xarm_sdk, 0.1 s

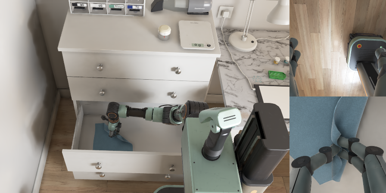R 451 -458 390, 0 0 -100, -41 -91 0, 0, tips 0 -5 142, 12 6 145, -12 7 145. L 410 362 854, 0 0 -100, 0 -100 0, 126, tips 0 75 145, 12 -74 147, -12 -74 147. Camera 332 583 2006, -3 -64 -77, -100 -1 4
right.set_servo_cartesian([451.3, -457.6, 390.4, -179.9, -0.2, -24.4])
right.set_gripper_position(0)
right.move_thumb(0.0, -4.7, 142.3)
right.move_index(11.5, 6.3, 145.1)
right.move_middle(-11.5, 6.6, 145.1)
left.set_servo_cartesian([410.3, 361.6, 853.5, -179.9, 0.1, 0.0])
left.set_gripper_position(850)
left.move_thumb(0.0, 75.1, 145.4)
left.move_index(11.5, -74.1, 146.5)
left.move_middle(-11.5, -74.1, 146.5)

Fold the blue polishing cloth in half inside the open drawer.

right.set_servo_cartesian([451.0, -440.9, 390.5, -179.9, -0.1, -15.4])
right.move_thumb(0.0, 5.4, 137.2)
right.move_index(11.5, -3.3, 140.8)
right.move_middle(-11.5, -2.1, 141.5)
left.set_servo_cartesian([410.3, 361.4, 853.5, -180.0, 0.0, 0.0])
